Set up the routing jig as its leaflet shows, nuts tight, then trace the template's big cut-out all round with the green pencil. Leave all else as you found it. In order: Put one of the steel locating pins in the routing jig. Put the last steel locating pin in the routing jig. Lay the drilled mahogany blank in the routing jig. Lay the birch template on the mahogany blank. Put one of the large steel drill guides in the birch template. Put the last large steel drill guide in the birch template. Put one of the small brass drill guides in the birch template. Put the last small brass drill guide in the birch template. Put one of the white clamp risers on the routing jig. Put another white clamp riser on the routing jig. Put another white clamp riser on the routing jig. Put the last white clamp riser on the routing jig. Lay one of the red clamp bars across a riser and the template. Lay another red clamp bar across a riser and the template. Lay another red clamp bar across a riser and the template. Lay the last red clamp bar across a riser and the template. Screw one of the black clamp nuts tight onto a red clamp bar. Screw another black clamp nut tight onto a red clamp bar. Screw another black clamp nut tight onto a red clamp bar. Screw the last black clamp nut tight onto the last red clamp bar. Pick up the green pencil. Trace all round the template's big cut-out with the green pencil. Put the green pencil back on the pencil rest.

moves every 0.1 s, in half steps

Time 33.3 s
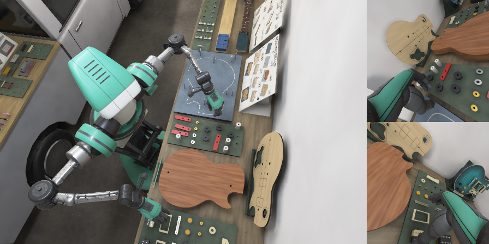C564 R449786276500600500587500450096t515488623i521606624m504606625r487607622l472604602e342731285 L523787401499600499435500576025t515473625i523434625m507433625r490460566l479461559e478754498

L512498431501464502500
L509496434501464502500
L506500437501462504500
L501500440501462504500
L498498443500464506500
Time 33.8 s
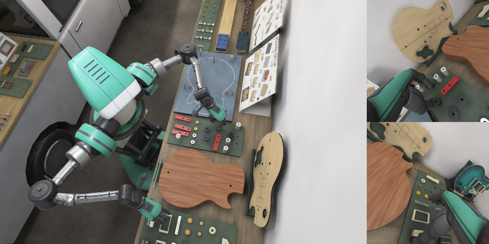C564 R449787276500600500587500450096t515488623i521606624m504606625r487607622l472604602e342731285 L525787383495600499413496549025t515473625i523434625m507433625r490460566l479461559e493754479

L495496446500464506500
L490498449502464509500
L485498452502464509500
L482498455499466510500
L478498460499466512500e512490437
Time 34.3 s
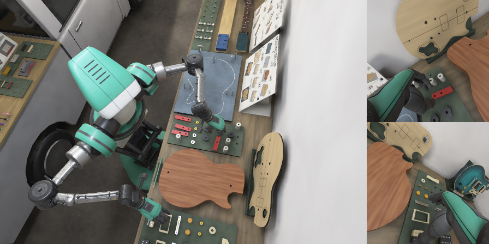C564 R449787276500600500587500450096t515488623i521606624m504606625r487607622l472604602e342731285 L522786369487599497402488517025t515473625i523434625m507433625r490460566l479461559e500754459

L475496464499466512500
L473496465499466512500
L471498465500466515500
L473496465500466515500e502482449
L473496465499466512500e499464454
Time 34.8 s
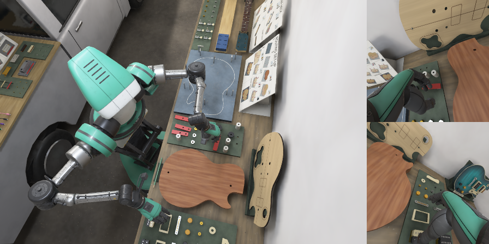C564 R449787276500600500587500450096t515488623i521606624m504606625r487607622l472604602e342730285 L514785359477597490404475485025t515473625i523434625m507433625r490460566l479461559e502751444

L473496465499466512500e496460457
L472496467498466514500e494462457
L472496467498466514500e491460458
L472494467498466514500e489458459
L470496466498466514500e487462459
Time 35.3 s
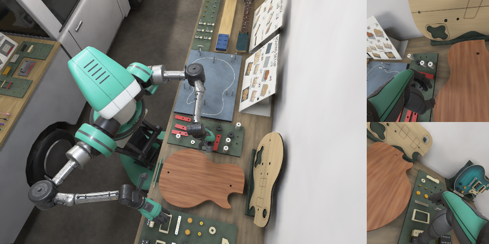C564 R449787276500600500587500450096t515488623i521606624m504606625r487607622l472604602e342730285 L506784349470593480418464456025t515473625i523434625m507433625r490460566l479461559e500740432

L473498469499470512500
L478496475499474510500e491490473
L484498483500482508500e493494479
Le496492493
hold
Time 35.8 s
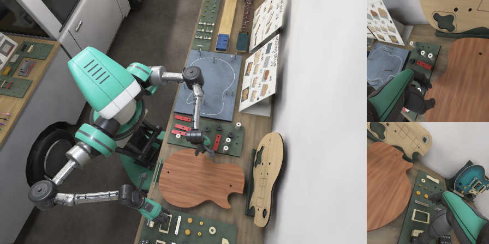C564 R449787276500600500587500450096t515488623i521606624m504606625r487607622l472604602e342730285 L501784343467591473432458440025t515473625i523434625m507433625r490460566l479461559e498737425

hold
hold
Lt500501500i500498501
Lt500509501i500488502m500494501r500500503l500501502
Lt500523502i499478503m499481503r499499525l501502515
Lt500532500i498467499m498468501r497474551l499491538
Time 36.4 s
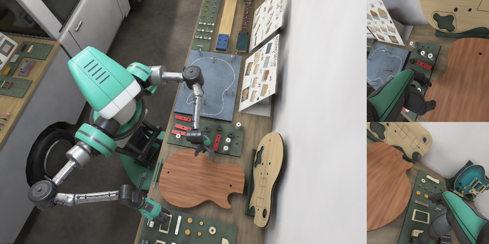C564 R449787276500600500587500450096t515488623i521606624m504606625r487607622l472604602e342730285 L501784343467590473432457441042t515482626i523423628m507427627r490461572l479462563e498737426

Lt500531497i498472496m498473500r494441551l494460547
Lm498479498r499440531l491439530
Lm499489498r500457506l494447508
Lr502484498l498472495
Lr500492499l501489495
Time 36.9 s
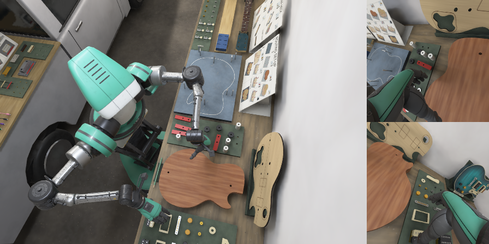C564 R449787276500600500587500450096t515488623i521606624m504606625r487607622l472604602e342730285 L501784343467590473432457441096t515512623i522395624m504395626r487399623l471404607e498737426

Ll500494497 B499497505
B498488518
B497477532
B496473538
B497478532
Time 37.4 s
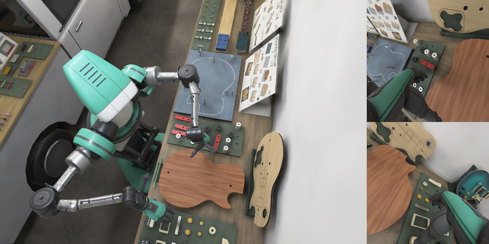C564 R454786274500600500591500458096t515488623i521606624m504606625r487607622l472604602e347730275 L501784346470590470437457435096t515513623i522395624m504394625r487393622l472396602e490737428

B499489517
hold
hold
hold
hold
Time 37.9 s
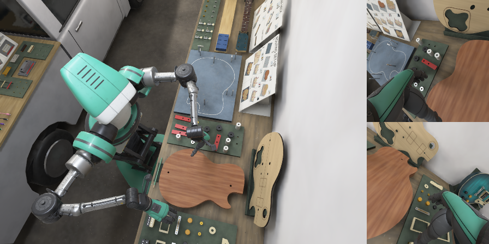C564 R457786275500600500592500461096t515488623i521606624m504606625r487607622l472604602e350730272 L501784348470590469439457433096t515513623i522395624m504394625r487393622l472396602e488737429

hold
hold
hold
hold
hold
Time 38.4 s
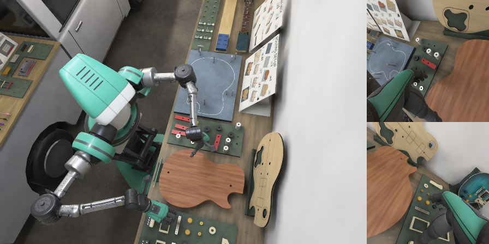C564 R456786274500600500592500460096t515488623i521606624m504606625r487607622l472604602e349730272 L501784347471590469439457433096t515513623i522395624m504394625r487393622l472396602e488737429

hold
hold
R499500498502502499500
R497498495502504499500
R498496493504506499500e492510498
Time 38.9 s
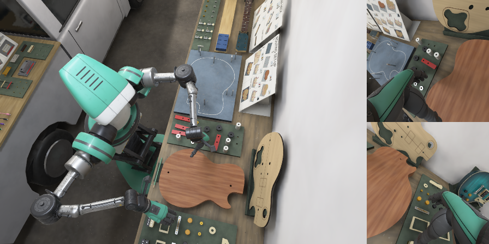C564 R456786274501600501591500459096t515488623i521606624m504606625r487607622l472604602e349731272 L501784347471590469439457433096t515513623i522395624m504394625r487393622l472396602e488737429

R496498491507510498500e493520496
R495498490509512496500e490524497
R495500490509512496500e490524497
R498500491512512495500e493528496
R500500494514514496500e495530494
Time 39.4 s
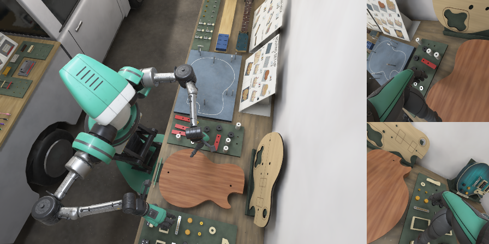C564 R455786271505599510586501450096t515488623i521606624m504606625r487607622l472604602e347737271 L501784347471590469439457433096t515513623i522395624m504394625r487393622l472396602e488737429

R501502496516514496500e498536493
R504502499516514496500e502538492
R509502505518512497500e507538491
R514502510518510497500e513540489
R520500518518510497500e520538489
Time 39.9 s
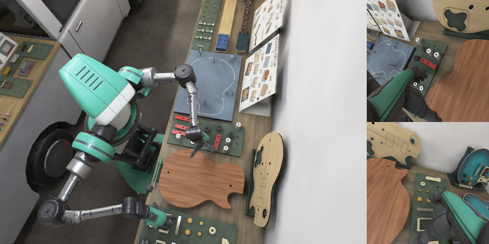C564 R457787272510597523580506441096t515488623i521606624m504606625r487607622l472604602e348747269 L501784347471590469439457433096t515513623i522395624m504394625r487393622l472396602e488737429

R524498524517508499500
R528500527516506501500
R530494532514504502500e539530486
R533492537512502501500e545512488
R535486539508500502500e549502489
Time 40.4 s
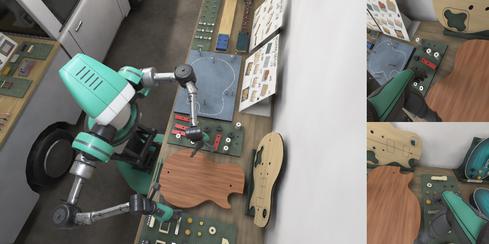C564 R466786281512592538577516438096t515488623i521606624m504606625r487607622l472604602e358755266 L501784347471591469439457433096t515513623i522395624m504394625r487393622l472396602e488736429

R534486541505500506500e553500490
R534482541502500507500e552492492
R530478540500500506500e554482495
R527478537496500507500e553476497
R524476532491502508500e548466499
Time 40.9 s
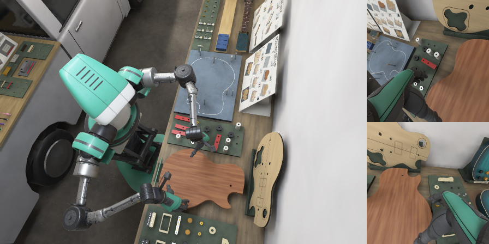C564 R474781292506592539575522438096t515488623i521606624m504606625r487607622l472604602e372752264 L501784347471591469439457433096t515513623i522395624m504394625r487393622l472396602e488737428

R522472525488504507500e545460503
R517472520486504506500e540454505
R513474514483506508500e535452508 Le501502498
R510468507482508505500e530448513
R506470502482510505500e523450513
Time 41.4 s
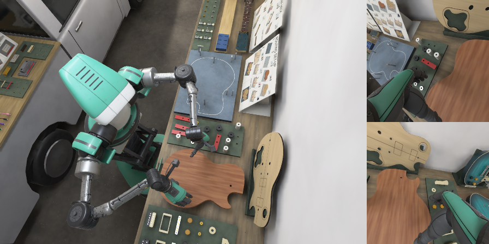C564 R478774296501597525571517431096t515488623i521606624m504606625r487607622l472604602e383739266 L501784347471591469439457433096t515513623i522395624m504394625r487393622l472396602e488737429

R504470495482510505500e517452513
R502470492482510503500e514450517
R501470490482510503500e510456515
R497472489483512501500e506458516
R498472487485510502500e504462516
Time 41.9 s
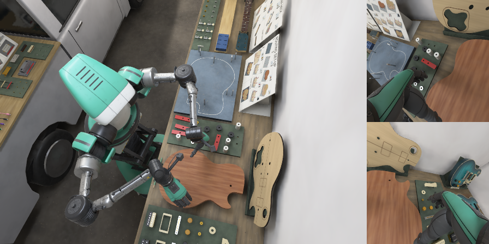C564 R479767293500599511563508423096t515488623i521606624m504606625r487607622l472604602e386727270 L501784347471590469439457433096t515513623i522395624m504394625r487393622l472396602e488737429

R498476487487510501500e502470513
R496480491489508501500e501476511
R496484493492506500500e500482508
R497488495494504500500e498488506
Re499492504
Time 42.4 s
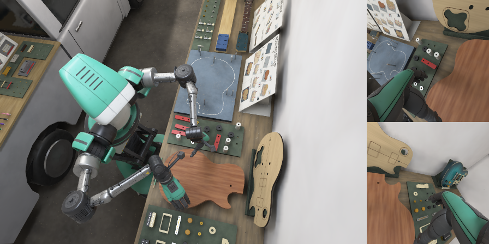C564 R478761290500600501557500418096t515488623i521606624m504606625r487607622l472604602e386721273 L501784347471590469439457433096t515513623i522395624m504394625r487393622l472396602e488737429

R501498498
hold
hold
hold
R507512498510506503500t500503501i500497501m500496500r500496500l500497502 L499502502492492506500t500496501i499509502m500504500r500504500l501502501
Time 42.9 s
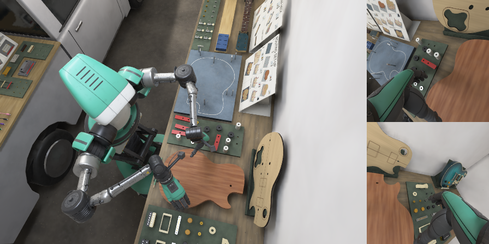C564 R478761290500600501556501417096t515488623i521606624m504606625r487607622l472604602e386720273 L501784347470590468439457433096t515513623i522395624m504394625r487393622l472396602e488737429

R517526492521510508500t500504501i500495501m500495500r500495500 L499504504485486510500t500495502m500505500r500505500l501503502
R524536490527512514500t500504501m500495500r500495500l500497502 L501508504479480515500t500494501m500505500
R524538490529512515500t500504501i500494500m500495500r500495500l500496502 L501512504479478517500t500493501i500502500m500505500r500504499l500502501
R526540491532514513500i500499500m500499500r500495500 L501522504479480517500t500495500m500505500r500504500l500504502
R526542491532514513500t500512502i500495501m500497500 L499532504482482513500r500504500
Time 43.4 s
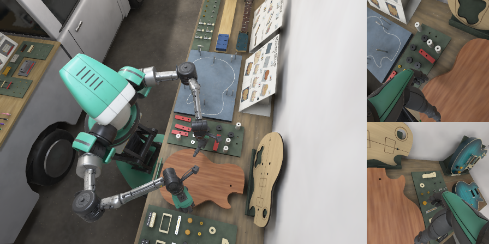C564 R484771288489595528544530415091t515494625i521599625m504600625r488598622l472598605e394724273 L501788347467578446459437434085t515503626i521404625m504402625r487401622l473402606e490743437

R524544488531514515500t500502500i500499500l500501500 L499546504487488509500
R524544488531514515500t500505501i500496501l500499500 L499550502494494505500t500503499e502520515
R524544490532514513500t500515501i500490501m500494500 L499532502t500501500
R522546490530516513500t500499500i500499500m500499500e539522509 L500510500
R520552489526514512500t500508500i500496500m500497500l500502499
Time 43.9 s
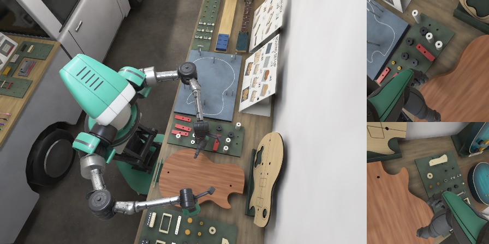C564 R490782286482582554528557423071t515507627i521590627m504595625r488597622l473594607e405730275 L501796347467574442464433435086t515504624i521403625m504403625r487403622l473404606e490748441

R517562492522510510500t500490498i500507499m500502500 Lt500499500
R510564495513506506500
R503556497506502502500
R500532500
hold
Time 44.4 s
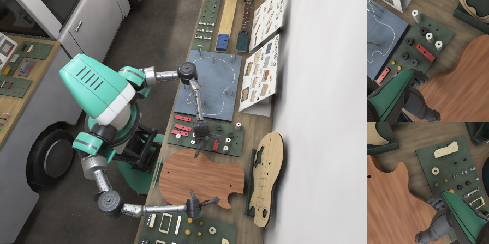C564 R492796286481574564521567429084t515498625i521597626m504596625r488597622l473595607e410738276 L501796347467574442464433435085t515503625i521403625m504403625r487403622l473404606e490748441

hold
hold
R500518500 L498520499
R500538500 L499538498
R502546501 L501548498
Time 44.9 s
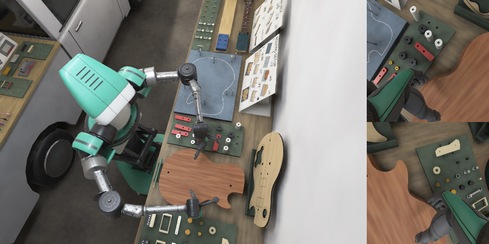C564 R492802286481574564521567429085t515497625i521597626m504596625r488597622l473595607e411740275 L500801347467574442464433435085t515503624i521403625m504403625r487403622l473404606e491750441

R502546501500502500500e504510501 L500548500498500499500
R499544502 L498548501
R497542503500500500500 L498544501
R496536505502500501500 L498536499498500501500
R496524505506500502500 L497526497495500503500
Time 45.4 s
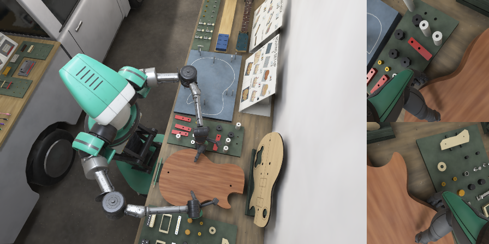C564 R492813287481573565521568430085t515497625i521597626m504596625r488597622l473595607e412744275 L500813347466573441464432436085t515503624i521403625m504403625r487403622l473404606e490755442

R497514510510500503500 L496516493490500505500
R498506514513500504500 L495506490488500507500
R496502515513500504500 L493500488488498507500
R496500513513500504500 L491498487488500507500
L494498492493500504500
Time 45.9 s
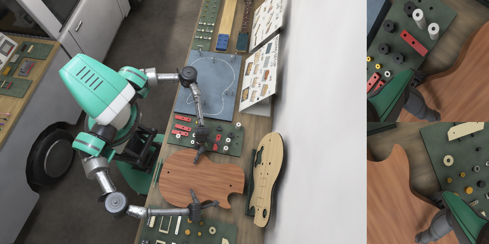C564 R491814290478565573518576438086t515497625i521599625m504596625r488597622l473595607e413747276 L498814343462564433469423444086t515503624i521402625m504404625r487403622l473404606e490759444

Ri500497500
R499498504i500496500
Li500503501
Rt500502500i500497501m500497500r500497500l500499501 Lt500498500m500503500r500502500l500503501
Rt500504500i500498501m500495500r500495500 Lt500496500i500502501m500505500r500504500l500505502
Rt500504500i500499501m500495500r500495500l500499500 Lt500496500r500504500l500505502
Rt500504500m500495500r500501500l500501499 Lt500496500i500501500m500505500r500499500l499500500
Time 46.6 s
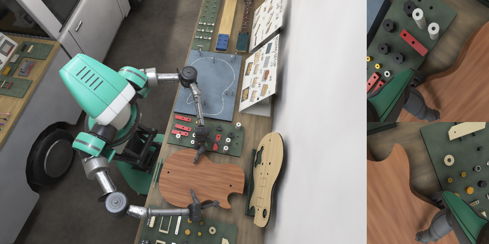C564 R492814290478565573518576438080t515501625i521599625m504592625r487595621l473595607e413747276 L499814344462564433469423444080t515500625i521401625m504408625r487405622l473408608e490759444

Rt500504500m500495500l500502499 Lt500496500m500505500
Rt500504500i500499500m500495500 Lt500496500m500505500
Rt500504500m499500500 Lt500496500m499500500
Rt500504500m500501500 Lt500496500m500499500
Lt500496500
Rt500503500 Lt500496500
Rt500503500 Lt500496500
Rt500503500
Rt500503500 Lt500497500
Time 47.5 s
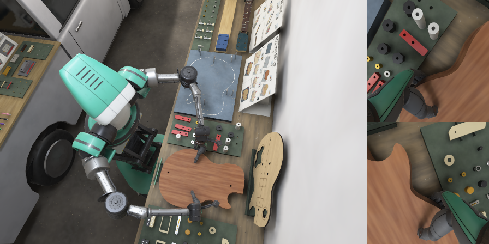C564 R492814290478565573518576438071t516510625i521600625m504591625r487597621l473597606e413747276 L498814343462564433469423444069t515489625i521401625m504409625r487403622l473407608e490759444

Lt500497500
Rt499503500 Lt500497500
Lt500497500
Rt500502500
Rt500502500 Lt500498500
Lt500498500
Rt500502500
Lt500498500
hold
Rt500501500
Rt500504499i500493501m500498500r500499500l500494503
Rt501520496i500484502m500493500r500496500 Lt500495499i500506501m500502500l500501501
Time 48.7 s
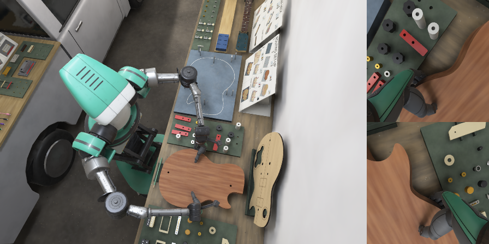C564 R492814290478565573518576438064t515516624i521599625m504591625r487597621l472595607e413747276 L498814343462564433469423444065t515484625i521401625m504409625r487403622l473407608e490759444

Rt503534490i499476502m500489499r500494501
Rt503536489i499476502m500488499r500493501l500499500 Li500506501
Rt503537488i499475500m500486498r500493501l500498501 Lm500503500l500504502
Ri499475500r500494500 Lt500496500i500506501
Rl501492503 Lt500494499r500501500
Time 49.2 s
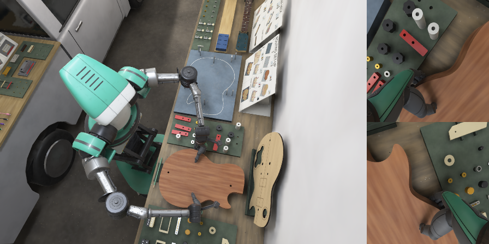C564 R492814289478563574518577439056t515519624i521594625m504588625r487593622l472594608e413748276 L499814343462564433469423444062t515483624i521403625m504410625r487403622l473408608e490759444

Rt504537487l501498501 Lt501493499i500507501m500503500l500502501
Lt501492499i500506501
Ri500478500r501494500l501498501
Lr500501500l500501500
Lt501491499i500507501m500503500
R498494508t503537487i499478500r500494500l500499501 L496496499t501490499m500504500l500501500
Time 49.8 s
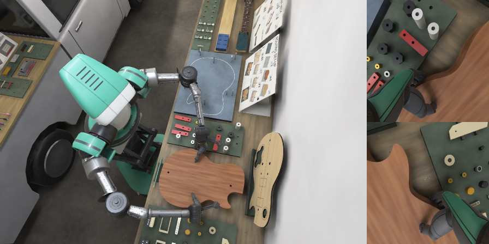C564 R492814289478563574518578440056t515519624i521593625m504587625r488592622l472593608e413748276 L499814343462564433469423444060t515483624i521404625m504411625r487404622l472407608e490759444

R498484506 L496486499t501489498i500508501r500502500l500505502
R498472506 L496476499t501488498i500509501
R498458506l501497501 L494460498t501488498i500511501m500506499
R494446507 L492446500t502488498i500512502m500508499r500504500l501502501e502472501
R490432507e487464496 L485428500t502487498i500512502l501503501e501462496
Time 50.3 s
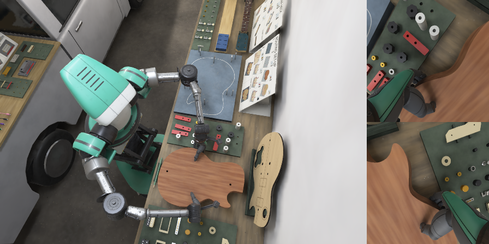C564 R491807290478563575517578440054t514521624i521593625m504587625r487593621l472593608e412745275 L498807344462563433469423444059t514480624i521403625m504410625r487403621l472407608e490757445

R487418509 L484412499t503486498i500513502
R485406508 L483400501t503485497m500508499r501505501
R483406510 L482402503t503484497i499515501m500509499
R485418508 L484414504
R488436507 L487432502t503483496i499515501
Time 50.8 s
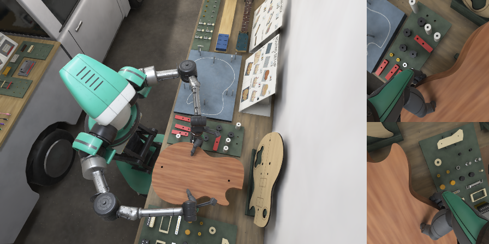C564 R487786291478563575518578440054t514521624i521592625m504587625r487593621l472592608e407737274 L494786345462563433469423445057t515480624i521405625m504410625r488404622l472407608e490749446

R492460506t506534488r500493500l501498501 L492458500t503481496m500509499r500504500
L496478499t504480496i500515502
Lt504479495m500510499
Rl501499500 Lt504478495i499516502r500505500
Lt504478494i499518501
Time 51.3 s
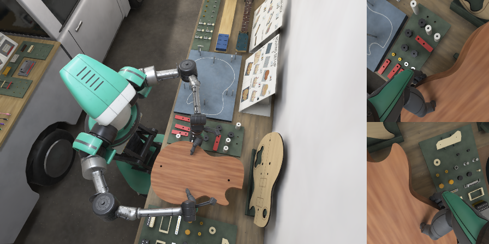C564 R487784290478562575518578440054t514521624i521592625m504587625r487593621l472593608e406736274 L494784345462563432469422445057t515479624i521404625m504410625r487404622l472407608e490747446

Rl500501500 Lt504477494i499519501m500511499r500506501 B498503497
Rl500495502 Lt504476493 B495509493
Lt504475493i499519501m500512498 B492516488
Lt504473492l501503501 B490522483
Rm500487498l501500500 Lt504473492i499520501 B487527478
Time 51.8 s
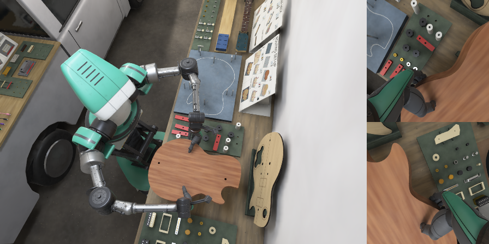C564 R482784294481562576516578440054t514522623i521592625m504588625r487593621l472592608e402736280 L491784347459563434467422446056t515478624i521405625m504411625r487404622l472408608e492747449

Lt505472491i500521501m500512498 B484532473
R498488508 Lt505471491m500513498 B481538469
Lt505470490i500522501 B480542466
B479545463
L499488504t505468489i499523501m500514498r500506500 B477548461
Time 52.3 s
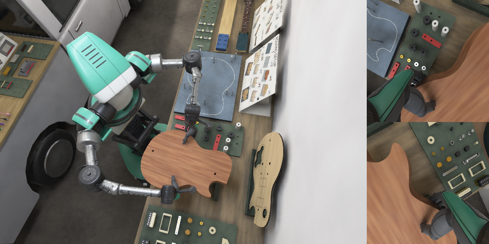C564 R468784308491562578507578438054t514522623i521592625m504588625r487593621l472593608e388736302 L484784360451563440460422451055t515478624i521405625m504411625r487404622l472408608e497747459

Rt507534489l501500500 B476550460
B476551459
B476552459
Lr501507500 B476551460
B477548461
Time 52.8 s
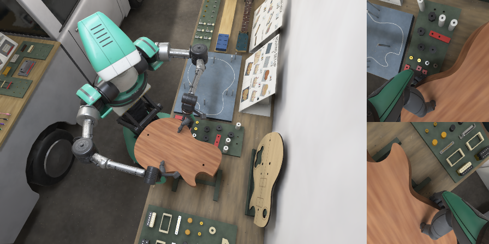C564 R454784327503562578498578438054t514522624i521592625m504588625r487593621l473594608e374736334 L478784376442562448454422458055t515478624i521405625m504411625r487405622l472408608e506748472

Rl500501500 B478546462
B479543465
B481539469
B484534473
B486529476
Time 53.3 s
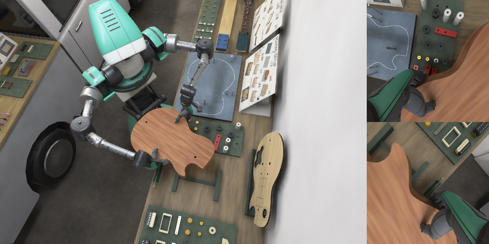C564 R445784343513562577490578439054t514522624i521592625m504588625r487593621l473594607e366736360 L475784389436562455449422464055t515478624i521405625m504411625r487405621l472408608e515748481

B488523481
B491517486
B495511492
B498505496
Rt508533489l499501500 B496503496
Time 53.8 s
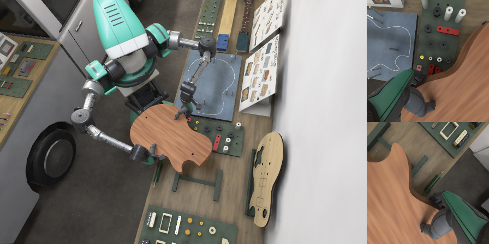C564 R443784348516562577488578439054t514522624i521592625m504588625r487593621l473594607e364736370 L475784393434562458448422466055t515478624i521405625m504411625r487405621l472408608e519748484

B491506492
B485511487
Rt507534488i499479500l501498501 B478516481
B472521476
B467526471
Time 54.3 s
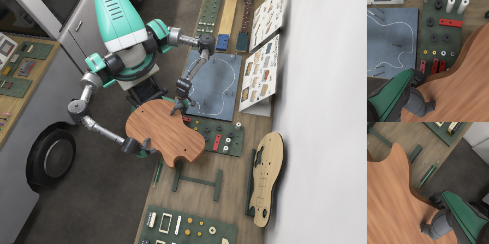C564 R433784359521562576484579440054t515522624i521593625m504588625r487593621l472594608e357736385 L467784402431562463445422470055t515478624i521405625m504411625r487405621l472408608e518748489

B463529467
B459532463
B456534460
B454536458
B453537458
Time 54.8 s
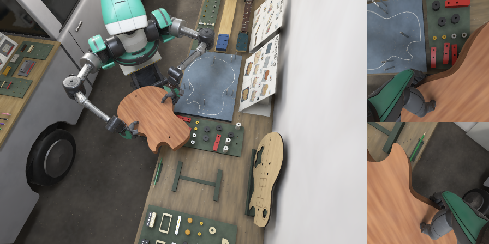C564 R414784386532562572475579443054t515522624i521593625m504588625r487593621l472593608e344736421 L455784422427562473441422478055t515478624i521405625m504411625r487405621l472408608e518748501

Ri499478500l499499501 B452538457
Lm501514498r500508501l500503501 B453537458
B455536459
Rt508534489l500495502 B457534461
B460531464
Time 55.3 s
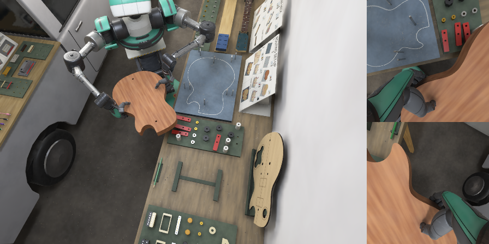C564 R400784417543562566467578448054t515522624i521593625m504588625r487593621l471593608e335736462 L445784447423562485439422488055t515478624i521405625m504411625r487405622l472408608e520748514

B464528468
Rl501499500 B469524472
B474519477
B480515483
B487510488
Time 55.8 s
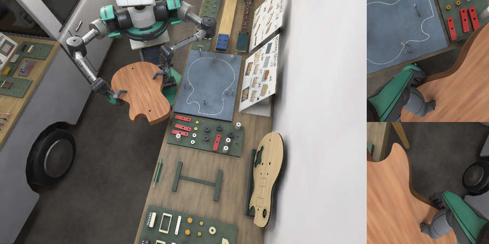C564 R393784435548562562462578451054t515522624i521593625m504588625r487593621l472592608e333736489 L442784461422562492438422493055t515478624i521405625m504411625r487405622l472408608e522748522

B493505494
hold
hold
hold
hold
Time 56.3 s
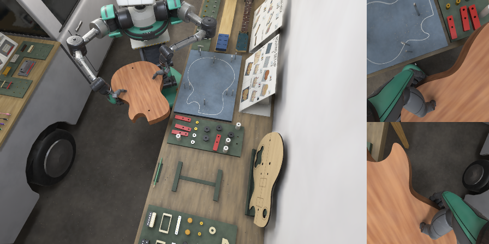C564 R393784436549562562462579451054t515522624i521593625m504588625r487593621l472592608e333736492 L441784461422562492438422493055t515478624i521405625m504411625r487405622l472408608e522748523

hold
R527488516494506505500 L523488507499502496500
R551490527494510505500 L552488509502508494500
R576490541496512505500 L578488510502512494500
R591488547496516505500 L594490513501512496500
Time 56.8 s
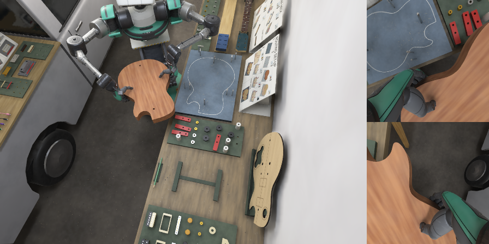C564 R401784440552561559460579453054t515522624i521593625m504588625r487593621l472592608e333736492 L451784463422563497437422497055t515478624i521405625m504411626r487405622l472408608e527749528

R598486551496518505500e524478495 L599490512501514496500
R598486551496516505500e533472493 L599488512500516494500t506469490r500507500
R596486549496516505500 L597486511500514494500
R598490549496518505500 L598488514502514494500e522492533
R599490547497518503500 L600486514502516494500e518488530
